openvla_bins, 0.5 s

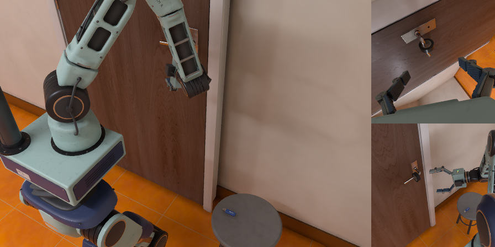R -50 -226 1258, -27 -41 87, -13 91 39, 138. Camera 1702, -1 -75 -66

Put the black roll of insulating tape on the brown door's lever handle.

done
